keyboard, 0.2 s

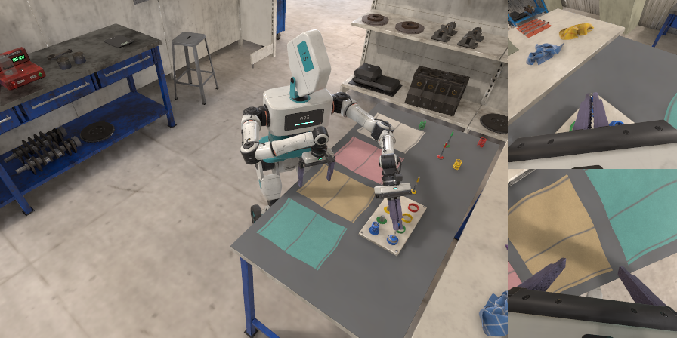R 253 1131 1150, 0 100 0, -97 0 -26, 128. L 538 1106 860, 11 71 -70, -99 0 -16, 6. Base. Camera 2052, -2 67 74, 100 2 0

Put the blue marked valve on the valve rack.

L> f7 s1 x2
